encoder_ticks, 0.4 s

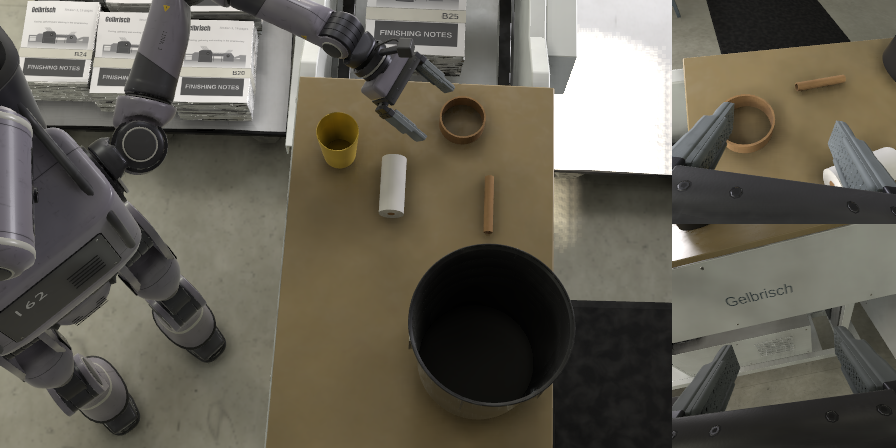R joints -12 42 62 142 -74 92 -12, 296 -323 1161, 65 59 -47, 67 -74 0, 94. L joints 66 130 -69 106 -71 31 -4, 315 674 1172, 78 28 -56, 34 -94 1, 94. Torso joints 436. Camera 838 98 2827, -27 18 -94, 65 75 -4
1917,2531,2756,3665,1211,3091,1908,94,2794,3526,1263,3249,1238,2405,2006,94,436

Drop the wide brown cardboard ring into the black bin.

1916,2530,2756,3664,1211,3091,1906,94,2693,3496,1256,3197,1133,2335,2159,94,436
